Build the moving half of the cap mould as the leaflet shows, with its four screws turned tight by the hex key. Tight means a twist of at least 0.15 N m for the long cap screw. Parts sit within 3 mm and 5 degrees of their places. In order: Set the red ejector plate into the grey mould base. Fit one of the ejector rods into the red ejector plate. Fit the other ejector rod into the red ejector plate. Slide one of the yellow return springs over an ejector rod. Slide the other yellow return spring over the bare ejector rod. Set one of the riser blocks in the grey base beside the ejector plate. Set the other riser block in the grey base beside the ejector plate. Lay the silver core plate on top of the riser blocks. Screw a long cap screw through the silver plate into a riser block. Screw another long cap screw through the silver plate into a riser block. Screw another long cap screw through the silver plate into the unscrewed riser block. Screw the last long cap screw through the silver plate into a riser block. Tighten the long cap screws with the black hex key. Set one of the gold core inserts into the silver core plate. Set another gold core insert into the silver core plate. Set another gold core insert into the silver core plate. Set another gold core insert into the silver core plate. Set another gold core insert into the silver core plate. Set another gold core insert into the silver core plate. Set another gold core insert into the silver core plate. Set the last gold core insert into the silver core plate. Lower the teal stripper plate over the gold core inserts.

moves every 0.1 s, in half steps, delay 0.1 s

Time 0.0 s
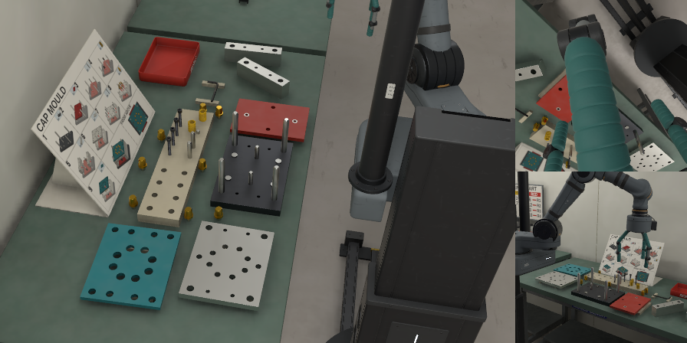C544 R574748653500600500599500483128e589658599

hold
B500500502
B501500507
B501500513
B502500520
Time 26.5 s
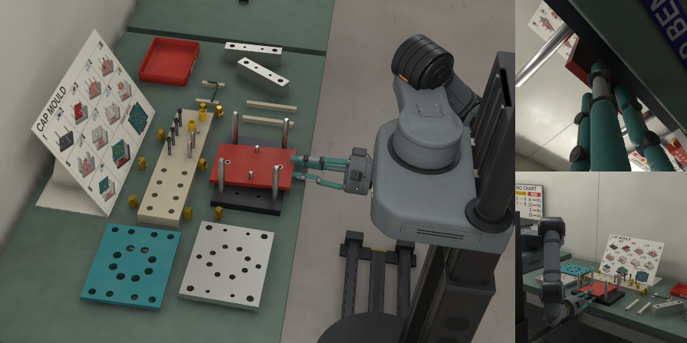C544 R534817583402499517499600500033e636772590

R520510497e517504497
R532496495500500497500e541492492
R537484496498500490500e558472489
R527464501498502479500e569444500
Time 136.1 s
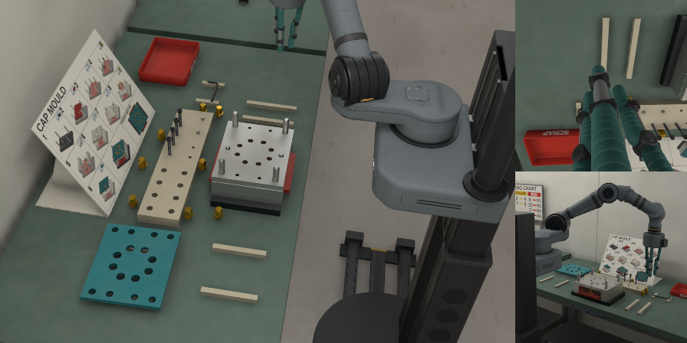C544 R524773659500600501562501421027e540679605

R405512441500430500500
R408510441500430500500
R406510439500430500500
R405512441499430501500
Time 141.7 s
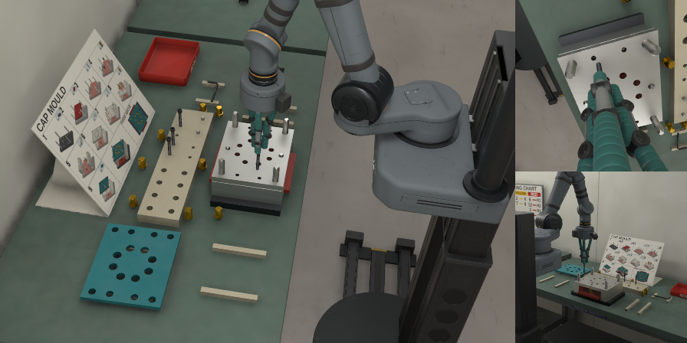C544 R509779560499600500406499466012e532654548

hold
hold
hold
hold
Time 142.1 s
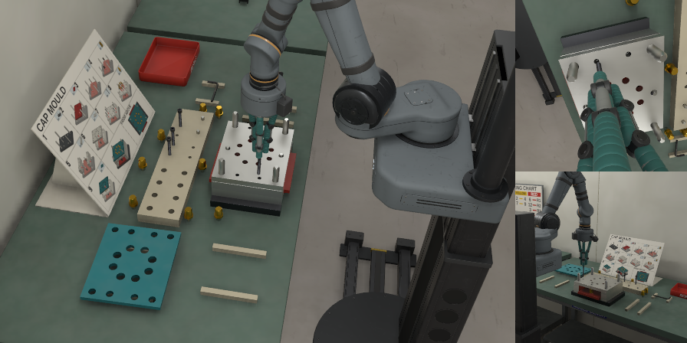C544 R510781560500600500406499465012e531654548

hold
hold
R499502499
hold
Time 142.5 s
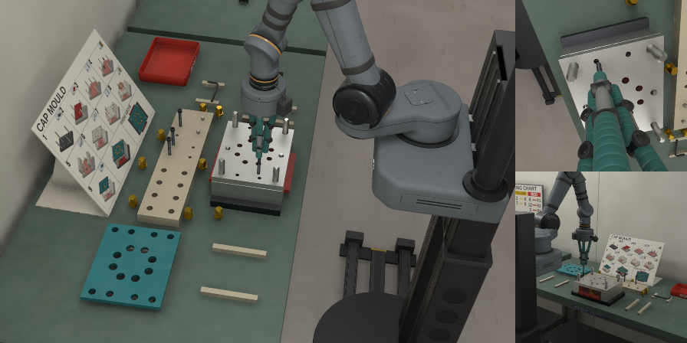C544 R509781560500600500406499465012e531654548

hold
hold
hold
R504508501501500499500
R507516501
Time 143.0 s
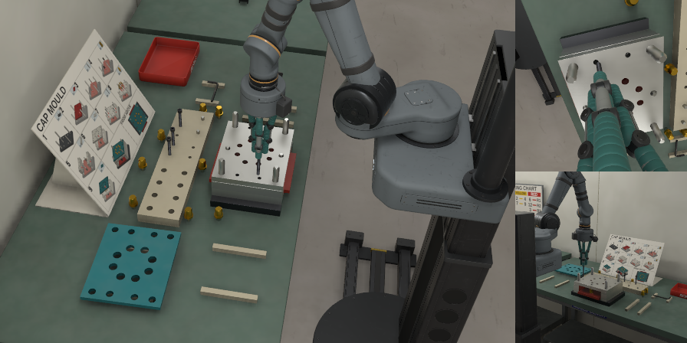C544 R509781560500600500406500465012e530655548

R504520501
R501522501e487516502
R501528501500496500500e484522502
R501534499501494501500e476522511
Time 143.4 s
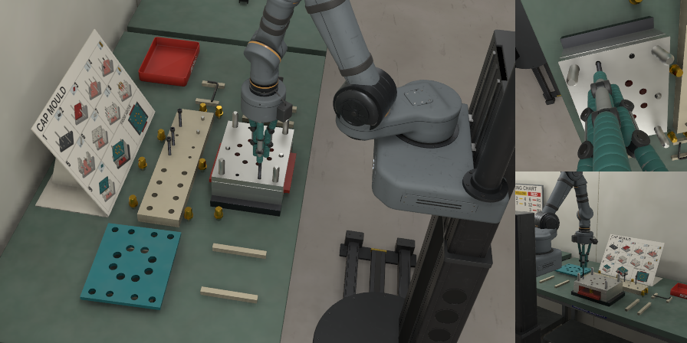C544 R510786560500600500406500465012e527658549

R500546500501490501500e465530519
R500554503500488500500
R501550501500488500500
R501540501501492501500
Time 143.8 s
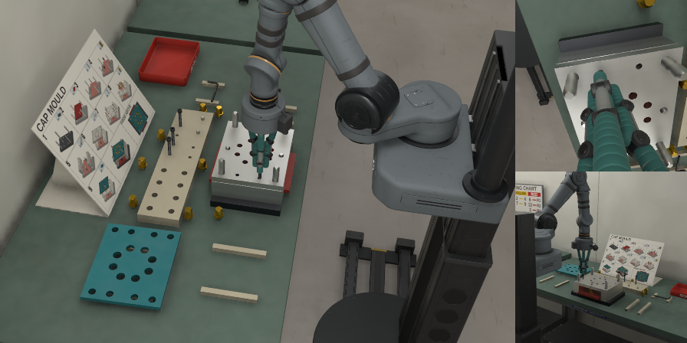C544 R510796560500600500409500458012e519666554

R501526501501496501500
R500516500
R499506501501500499500
R500502503501500499506
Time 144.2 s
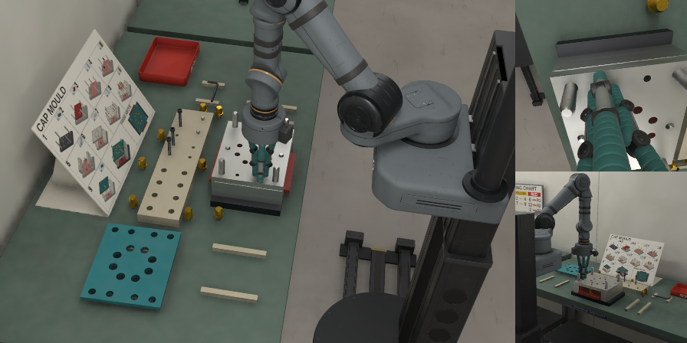C544 R510801559500600500411500455013e518670553

hold
hold
hold
hold
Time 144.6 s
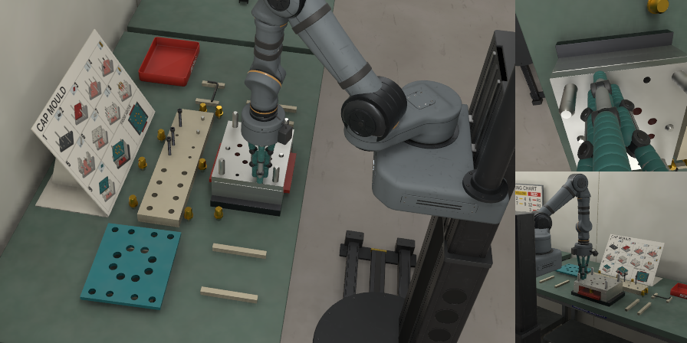C544 R510802559500600501411500454013e519670553

R500502503500518500508
R500502503500540500500
R500502503500568500500
R500502503500592500500
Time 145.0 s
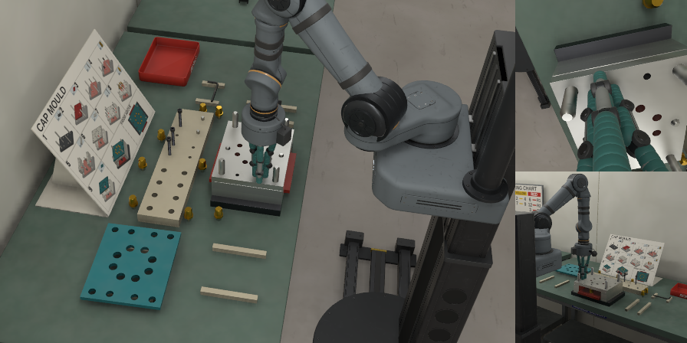C544 R510802559500600501406500467013e519670553

R500502503500606500500
R500502503500608500500
R500502503500606500500e518508487
R500502503500606500500
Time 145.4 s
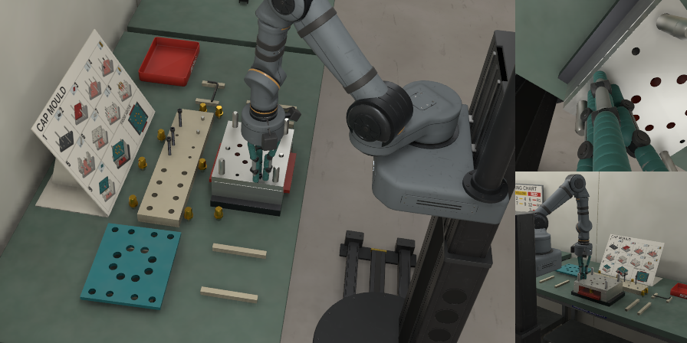C544 R510802559500600500412500547013e523671550

R500502503501608501500
R499502504501608501500
R500502503500608500500
R502502504500608500500
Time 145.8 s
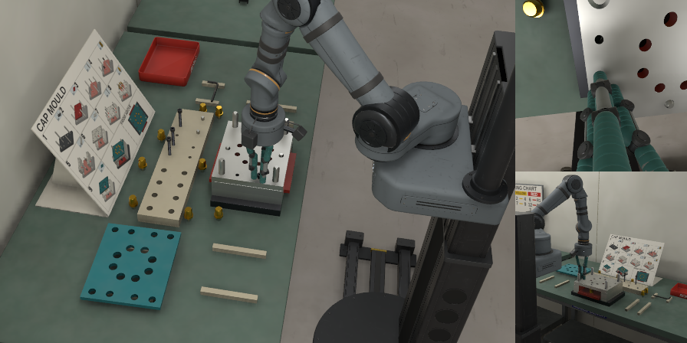C544 R510802559500600501471499596013e525672548

R502500504500606500500
R502500504500606500500e510508493
R502500504500608500500
R502500504501608501500
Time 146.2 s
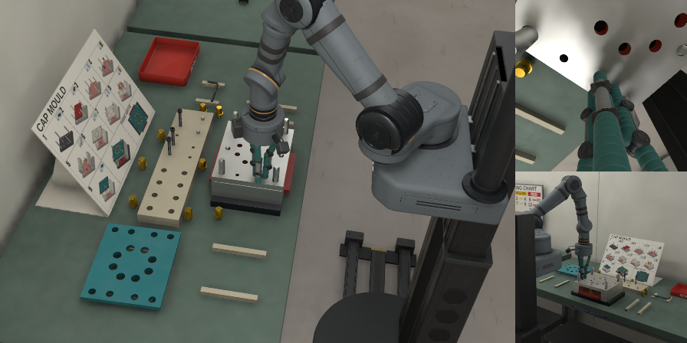C544 R510802559500600500547500588013e526673547

R500500503501608501500
R502500504501606499500
R502500504501606499500
R500500503501606501500
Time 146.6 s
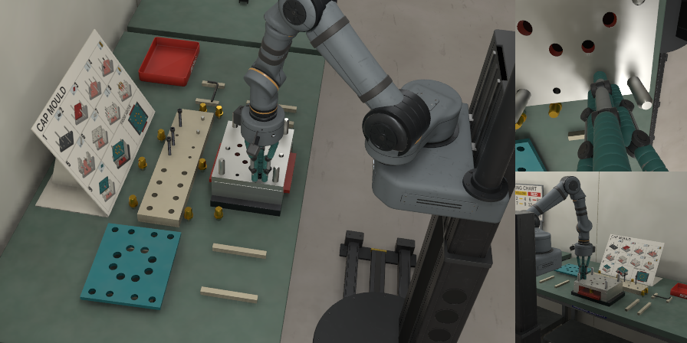C544 R510802560501600500596499529013e527674546

R500500503501608501500e513504493
R500500503501606501500
R500500503501606499500
R500500503500608500500
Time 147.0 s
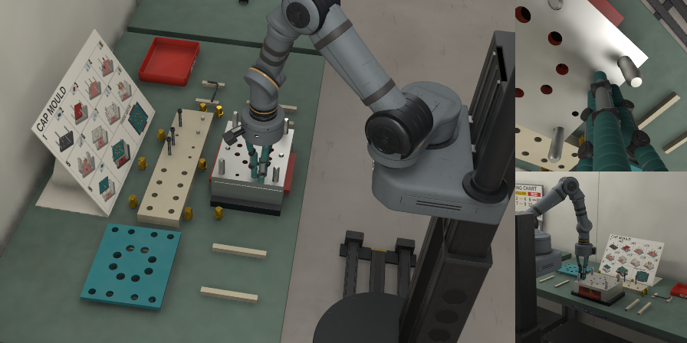C544 R510802560500600501588500452012e529675545

R500500503501606501500
R500500503501604499500
R500500503501604499500
R500500503501602501500
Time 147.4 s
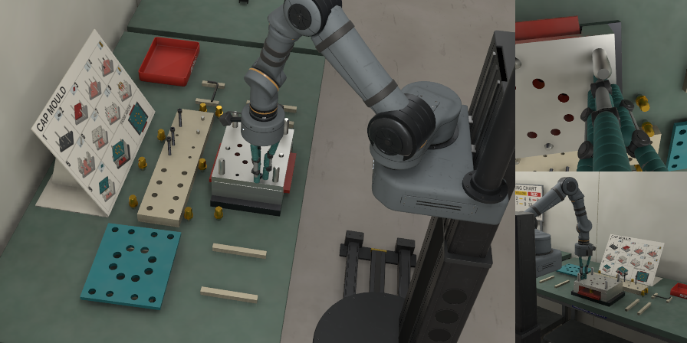C544 R510802560500600500528500404013e530675544

R500500503501580501500
R500500503500550500510
R500500503501508499506
R501500501500470500500e504502498
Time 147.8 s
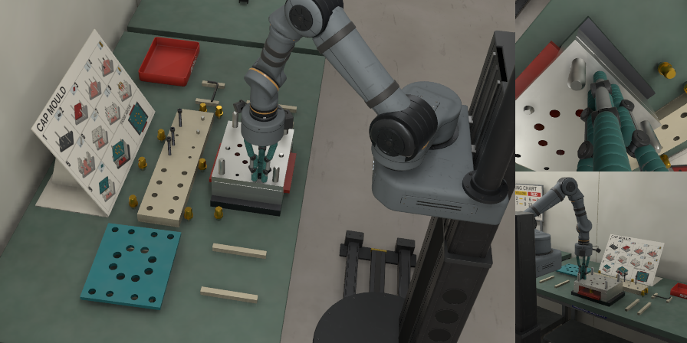C544 R510802560500600501479500402016e530675544

R500502500499434499500
R501502499499408499500
R501502499500394500500
R501502499500394500500
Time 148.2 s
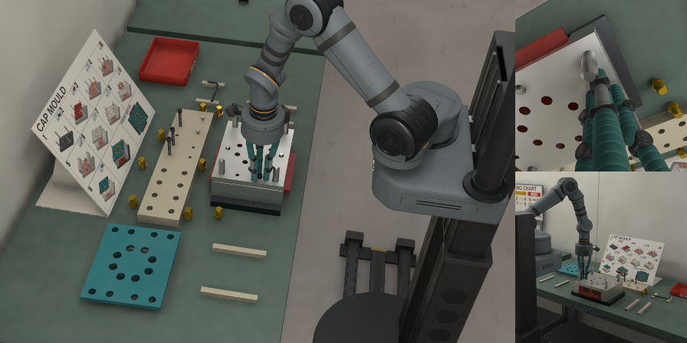C544 R510802560500600501522501402019e530675544

R501502496499394499500
R501502499500394497500
R500502500500394500500e499498501
R499502499499394499500
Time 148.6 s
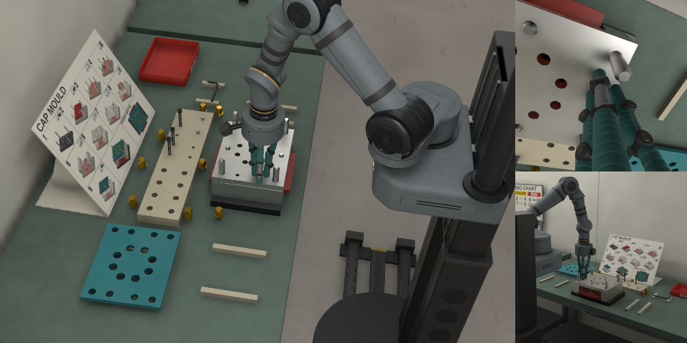C544 R510802560500600501585500447019e529674545

R501502499499396499500
R500502500500394500500
R500502500499394499500
R500502500499394499500e494502503
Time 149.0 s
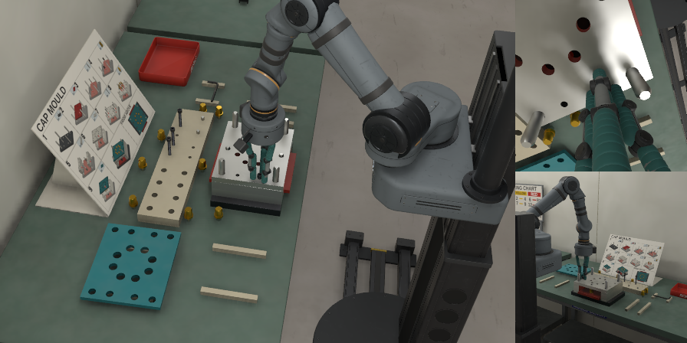C544 R510802560500600501595500532019e527674546

R501502501499394499500
R503502500499394499500
R503502497499396499500
R501502499500394500500
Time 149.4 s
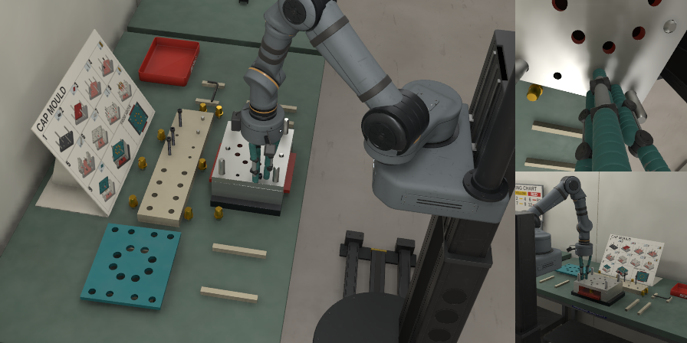C544 R510802560500600501544500590019e526673547

R501502499500394500500
R499502499500394500500
R499502501501396499500
R499502501501394499500
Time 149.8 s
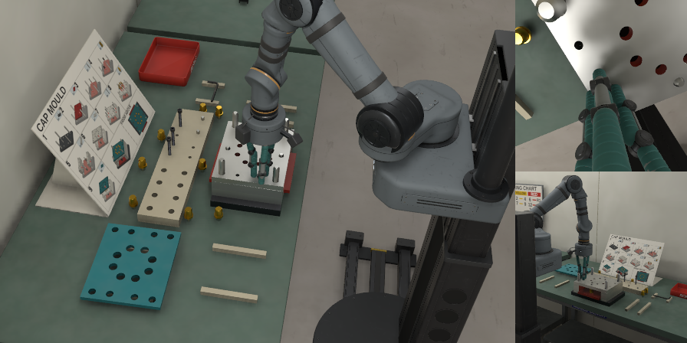C544 R510802560500600501467499595019e524672548

R500502500499394499500e490500507
R501502501499396499500
R501502501500394500500
R501502499500398500500
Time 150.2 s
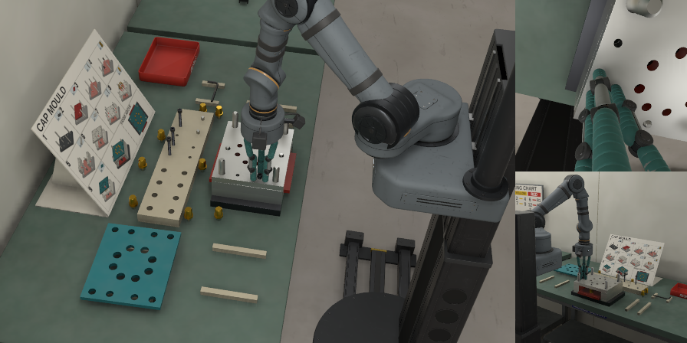C544 R510802560500600501410499544019e522671550

R500502497499420499500
R500502500500446497500
R501502501501472499500
R501502499500492500500
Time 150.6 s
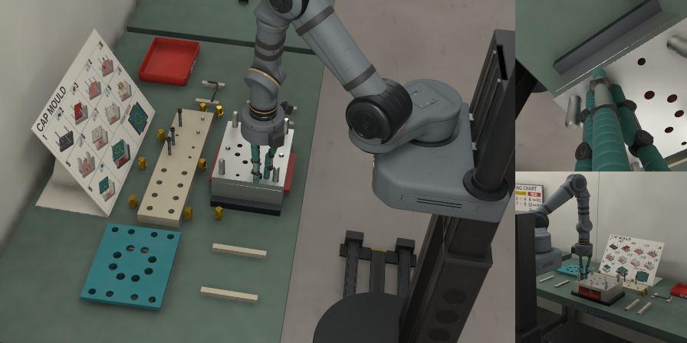C544 R510802560500600501400500495019e520671552

hold
hold
R500502503500518500493
R500502503500540500500
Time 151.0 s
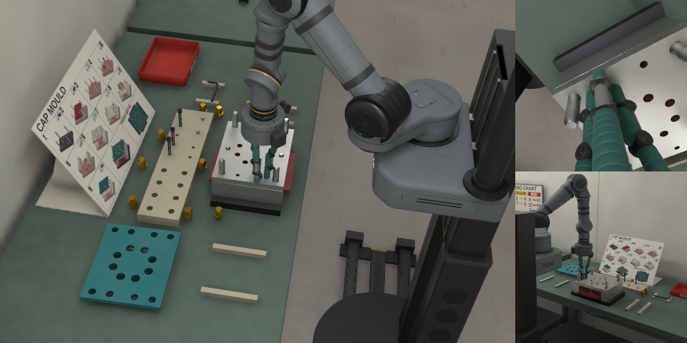C544 R510802560500600501400500493019e520671552

R499502501500570500500e518506487
R499500501500594500500
R500500503503606500500
R500500503503608500500
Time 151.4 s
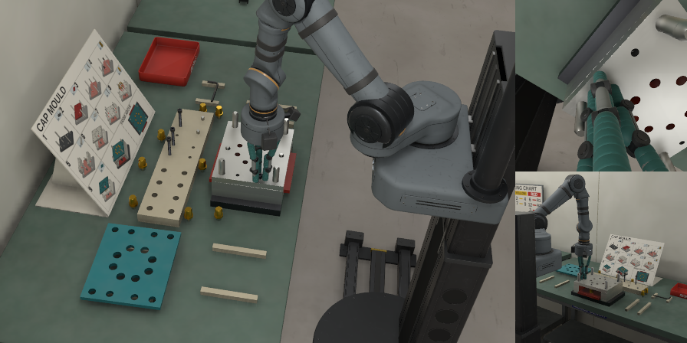C544 R510802559500600500411500546013e523672549

R500500503500608500500
R500500503500606500500
R500500503501606501500
R500500503501606501500
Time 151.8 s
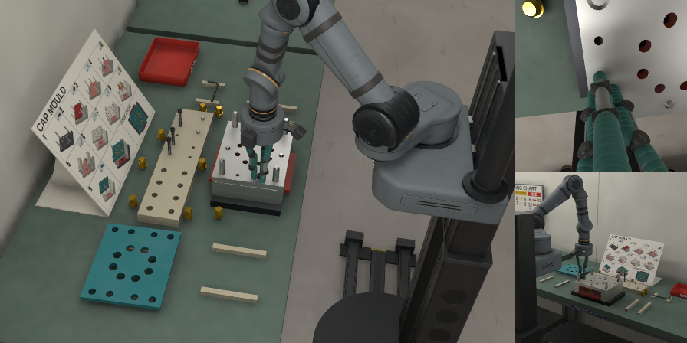C544 R510802559501600501471500596013e525672548

R500500503501606501500
R500500503500608500500
R500500503500608500500
R500500503501606501500
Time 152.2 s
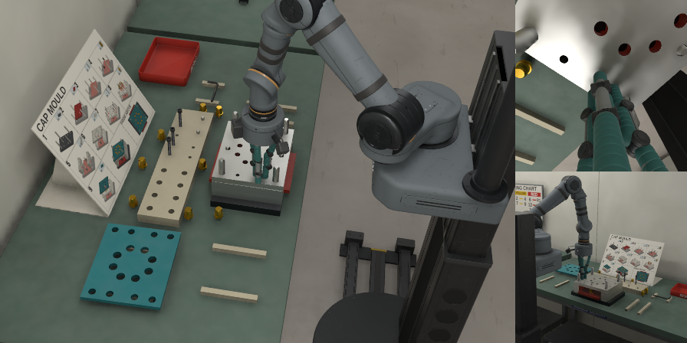C544 R510802560501600500548499588012e526673547

R500500503501604501500
R500500503501606501500
R500500503501606501500
R500500503501606501500
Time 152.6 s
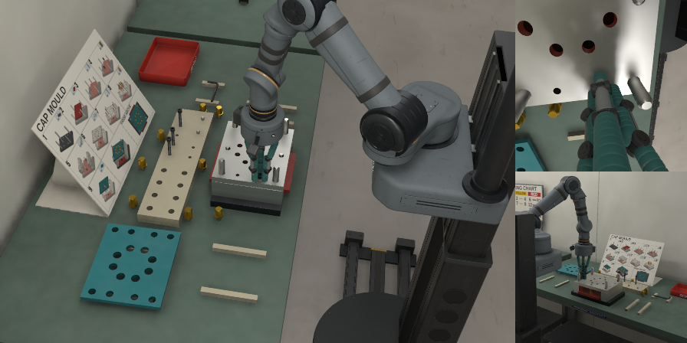C544 R510802559500600500596500529012e527674546

R500500503500606500500
R500500503500606500500
R500500503501606501500
R500500503503606500500
